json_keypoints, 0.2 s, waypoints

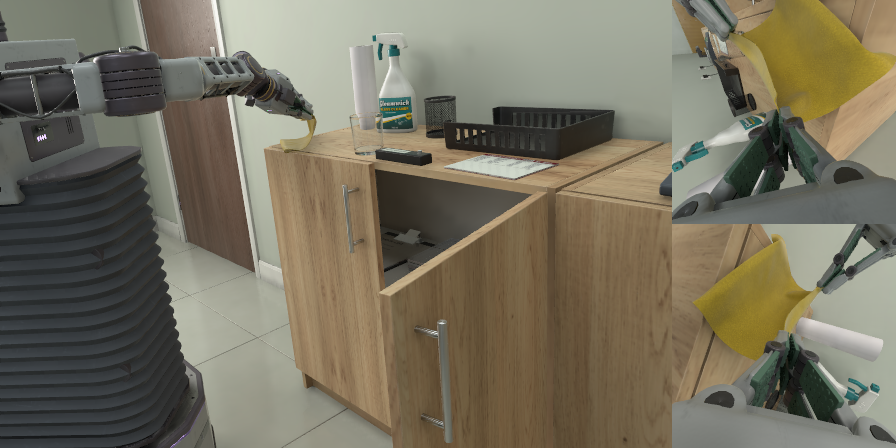R 575 370 897, 40 76 -52, 32 42 85, 2. L 548 547 890, 76 -35 -55, -53 15 -83, 2. Camera 850 -1162 1091, -13 94 -31, 99 11 -11
{"right": {"points": [526.6, 279.3, 959.2, 571.2, 365.6, 887.9, 578.1, 374.6, 906.4]}, "left": {"points": [456.9, 589.4, 956.0, 541.8, 548.8, 880.7, 553.8, 545.4, 899.3]}}

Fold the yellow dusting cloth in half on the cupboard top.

{"right": {"points": [507.0, 275.8, 939.6, 554.2, 362.7, 870.9, 560.0, 370.9, 888.2]}, "left": {"points": [434.8, 586.6, 933.6, 522.9, 546.6, 861.5, 535.0, 542.7, 882.7]}}
